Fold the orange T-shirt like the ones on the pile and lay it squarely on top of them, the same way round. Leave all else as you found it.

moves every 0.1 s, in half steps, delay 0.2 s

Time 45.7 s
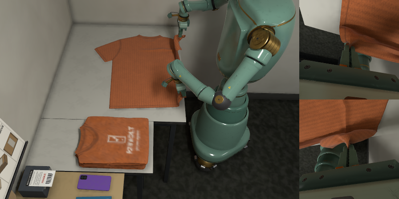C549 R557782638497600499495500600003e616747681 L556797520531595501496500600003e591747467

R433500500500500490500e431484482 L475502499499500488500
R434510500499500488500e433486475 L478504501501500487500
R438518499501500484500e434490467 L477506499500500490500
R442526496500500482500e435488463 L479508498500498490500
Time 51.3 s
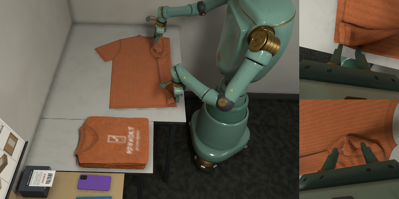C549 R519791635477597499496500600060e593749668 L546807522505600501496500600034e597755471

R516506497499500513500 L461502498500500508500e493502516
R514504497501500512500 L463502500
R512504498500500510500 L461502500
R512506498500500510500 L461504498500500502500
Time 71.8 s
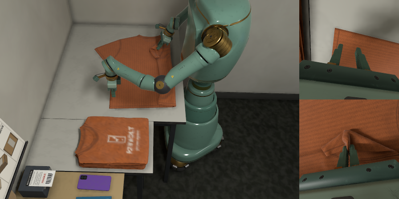C549 R523805633456590497495501600006e595741685 L457795520500600500496500600034e522743487

R492486500500500480500
R490486502501500477500
R490486502501500477500
R490486500501500475500
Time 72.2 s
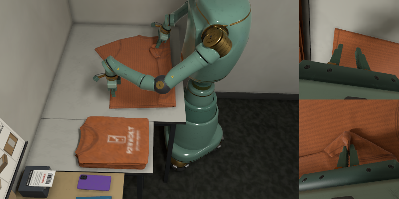C549 R521801633468595497495501600006e588743685 L457795520500600500496500600034e522743487

R488486501500500471500
R486486501502500469500
R484486501502500469500
R484490501500500471500
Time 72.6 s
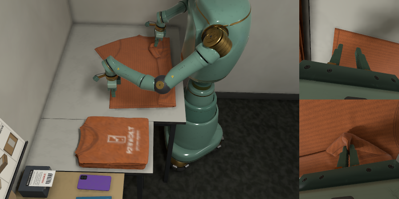C549 R519798633486599498495501600006e577746684 L457795520500600500496500600034e522743487

R484494501500500471500
R484494501500500471500
R482494502500500471500
R482494502500500473500
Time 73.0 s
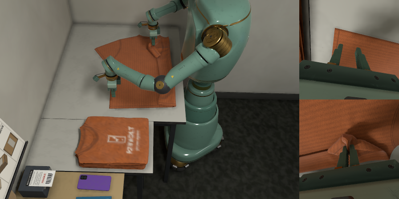C549 R515796633508600499495501600006e563746682 L457795520500600500496500600034e522743487

R482496500500500473500
R484498499501500475500
R484500501501500475500
R484500503501500477500
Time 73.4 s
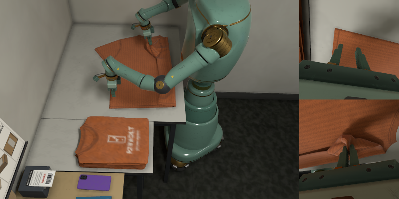C549 R511795634529596500496501600006e550744680 L457795520500600500496500600034e522743487

R484500503502500479500
R486500501502500479500
R488502501500500480500
R490504500500500482500e464484485
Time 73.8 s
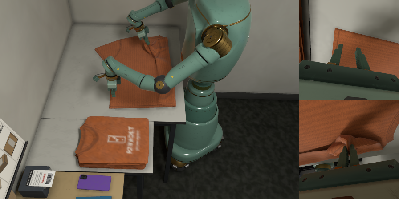C549 R507795634545589501496501600006e540741676 L457795520500600500496500600034e522743487

R490506502501500484500e464482485
R490506502501500485500e470486484
R492504502501500487500e476492483
R494500501e486496491
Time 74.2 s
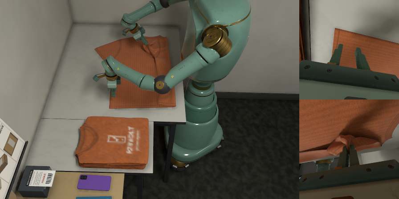C549 R505796634558582501496501600006e532738672 L457795520500600500496500600034e522742487

Re495498497
hold
R502500500
hold
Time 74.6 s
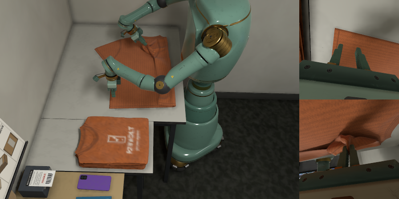C549 R503797634562578502496501600006e529737670 L457795520500600500496500600034e522743487

hold
hold
hold
R504504499500500498500
R506508499
